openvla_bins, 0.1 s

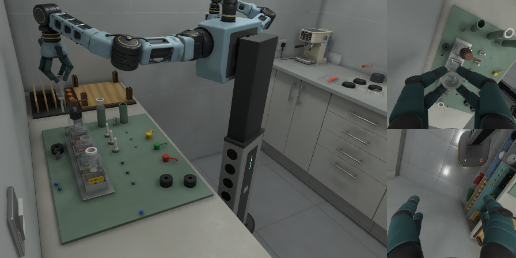R 107 -529 1711, -6 88 48, -60 35 -72, 112, tips 19 -66 131, 19 66 131, -19 66 131, -19 -66 131. L -504 -192 1096, -7 87 49, 64 -33 69, 15, tips 19 16 130, 19 -15 130, -19 -15 130, -19 16 130. Base. Camera 736, 6 -87 -48

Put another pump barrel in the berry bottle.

128 128 128 128 128 128 255 128 128 128 128 128 128 128 128 128 128 128 128 140 134 125 127 128 128 2 128 128 128 128 128 128 128 128 128 128 128 128 128 128 128
